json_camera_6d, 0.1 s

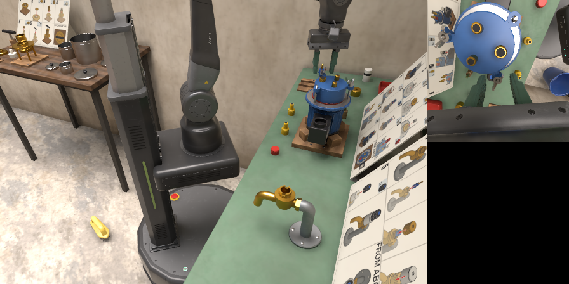R 345 -228 1026, 6 78 62, -99 -1 11, 39. Base. Camera 1459, -6 -79 -61
{"arm": {"position": [0.345, -0.228, 1.026], "rotation": [-0.094, 0.619, -0.779, -0.994, -0.014, 0.109], "gripper": 0.039}, "base": [0.000, 0.000, 0.000]}

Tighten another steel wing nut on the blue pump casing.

{"arm": {"position": [0.345, -0.228, 1.026], "rotation": [0.393, 0.551, -0.737, -0.918, 0.285, -0.276], "gripper": 0.039}, "base": [0.000, 0.000, 0.000]}
